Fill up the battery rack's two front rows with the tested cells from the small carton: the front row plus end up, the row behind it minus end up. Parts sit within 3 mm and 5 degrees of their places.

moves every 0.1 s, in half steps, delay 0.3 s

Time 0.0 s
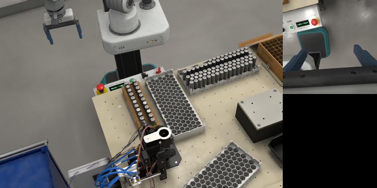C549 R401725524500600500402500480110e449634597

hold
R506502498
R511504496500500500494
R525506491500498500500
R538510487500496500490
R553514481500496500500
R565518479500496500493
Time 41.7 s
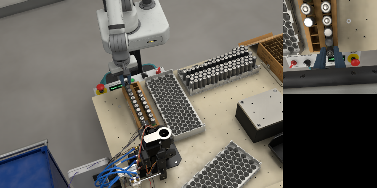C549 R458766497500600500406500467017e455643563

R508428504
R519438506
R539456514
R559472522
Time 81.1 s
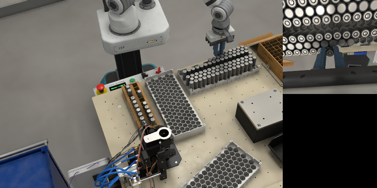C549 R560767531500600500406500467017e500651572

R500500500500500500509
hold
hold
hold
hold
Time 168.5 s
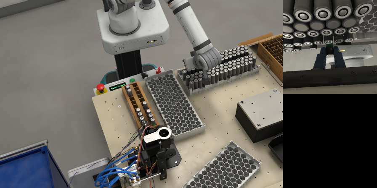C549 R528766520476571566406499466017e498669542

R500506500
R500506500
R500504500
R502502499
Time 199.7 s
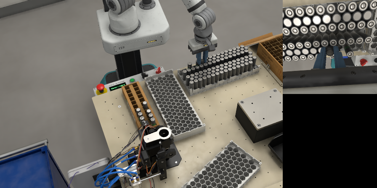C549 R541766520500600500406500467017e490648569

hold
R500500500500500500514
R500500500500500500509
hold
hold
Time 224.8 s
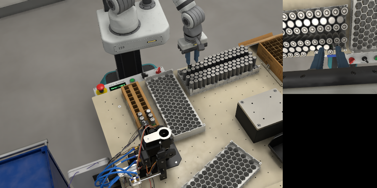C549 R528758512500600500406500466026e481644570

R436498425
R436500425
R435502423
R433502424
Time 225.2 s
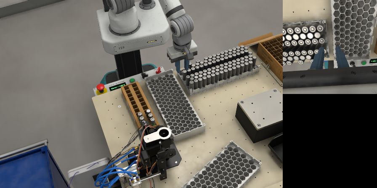C549 R515757497500600501406500466026e477646563

R434504426
R437502429
R442500431
R446500436
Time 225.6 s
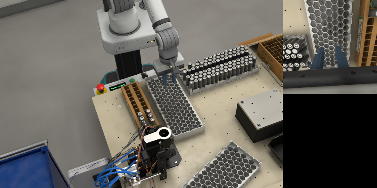C549 R501758480500600501406500466026e473650554

R450500443
R455504450
R459512457
R468522464
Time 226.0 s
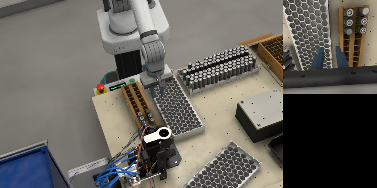C549 R489758466500600501406500467026e469654545

R478530474
R488534485
R494532496
R498528501
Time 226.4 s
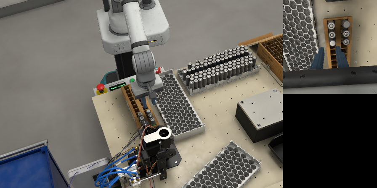C549 R482762459500600501406500467026e466659539

R500522500
R502516499
R502508499
R500504500
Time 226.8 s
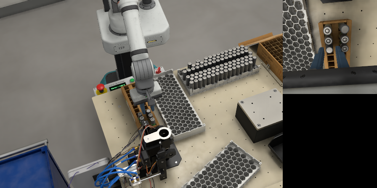C549 R481768458500600500406500467026e466661536

hold
R500500500500500500474
hold
hold
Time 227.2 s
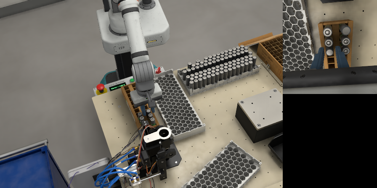C549 R481770458500600500406500467026e467662535

hold
hold
hold
hold
hold
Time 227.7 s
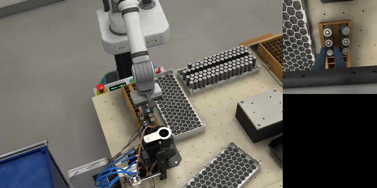C549 R482770458500600500406500467017e467662535

R500492500
R500482500
R500468500
R498454501
R498440501
R500430500
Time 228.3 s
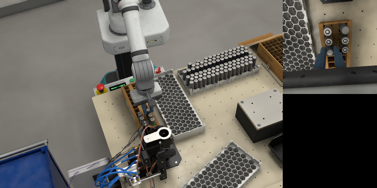C549 R482767458500600500406500467017e466661537

R503432501
R506440506
R517450519
R530462536
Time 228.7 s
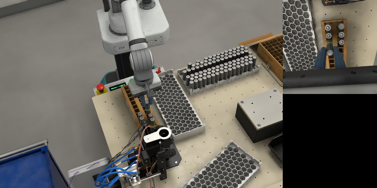C549 R482753458500600500406500467017e465657541

R545476554
R554490568
R562498574
R565502577
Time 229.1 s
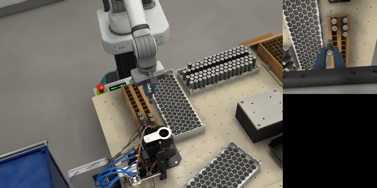C549 R488745465500600500406500467017e467651549

R566500579
R566496579
R564496579
R559500577
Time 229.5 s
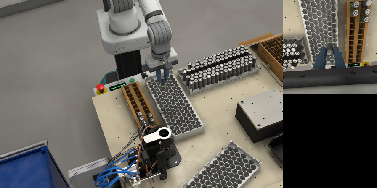C549 R501745481499600500406499467017e471646560

R555502572
R550502565
R546502558
R540502554
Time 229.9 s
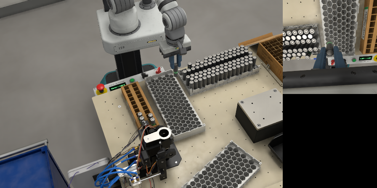C549 R513744496499600500406499467017e473643567

R536502547
R531506540
R526512531
R517520524
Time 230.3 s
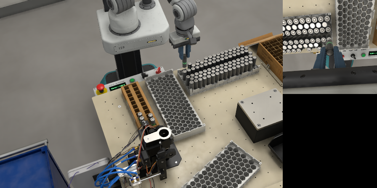C549 R523745510499600500406500467017e475641575

R509522514
R503520503
R500516500
R500512500
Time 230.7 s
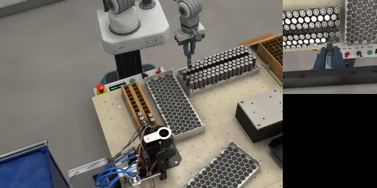C549 R527749515500600500406500467017e477641575

hold
hold
hold
R500502500
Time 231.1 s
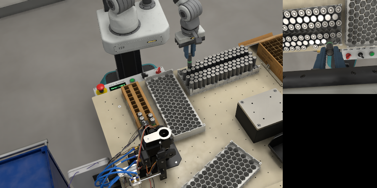C549 R527752515500600500406500467017e478642574

R500504500
R500510500
R498516501
R498520501
R498524501
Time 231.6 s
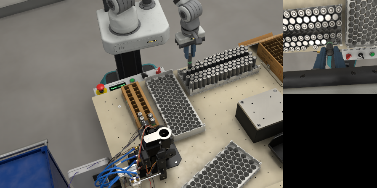C549 R527753515500600500406500467017e478642574

R498526501
R498528501
R500526500
R501522497
